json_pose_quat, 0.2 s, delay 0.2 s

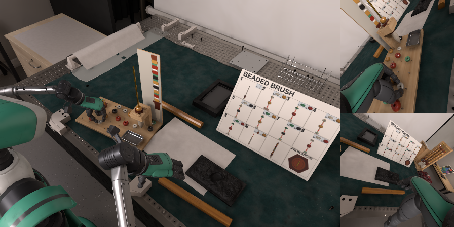R 381 -312 1033, 0 0 -100, 92 -38 0, 96, tips 15 -12 123, 21 106 124, 4 106 125, -13 107 122, -28 104 102. L 493 191 832, 1 -1 -100, -80 60 -1, 6, tips 15 -33 124, 16 -63 126, 6 -44 72, -10 -41 64, -21 -39 57. Base. Camera 116 -598 1706, 52 47 -72, 66 -75 -1
{"right": {"position": [0.381, -0.312, 1.033], "rotation": [0.002, 0.831, 0.556, 0.000], "gripper": 0.096, "thumb": [0.015, -0.012, 0.123], "index": [0.021, 0.106, 0.124], "middle": [0.004, 0.106, 0.125], "ring": [-0.013, 0.107, 0.122], "little": [-0.028, 0.104, 0.102]}, "left": {"position": [0.493, 0.191, 0.832], "rotation": [0.004, -0.446, 0.895, -0.006], "gripper": 0.006, "thumb": [0.015, -0.033, 0.124], "index": [0.016, -0.063, 0.126], "middle": [0.006, -0.044, 0.072], "ring": [-0.010, -0.041, 0.064], "little": [-0.021, -0.039, 0.057]}, "base": [0.000, 0.000, 0.000]}

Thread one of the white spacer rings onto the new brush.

{"right": {"position": [0.382, -0.311, 1.033]}, "left": {"position": [0.490, 0.192, 0.831], "rotation": [0.001, -0.446, 0.895, -0.001], "gripper": 0.000, "thumb": [0.016, -0.032, 0.124], "index": [0.016, -0.062, 0.126], "middle": [0.007, -0.044, 0.072], "little": [-0.021, -0.039, 0.058]}}
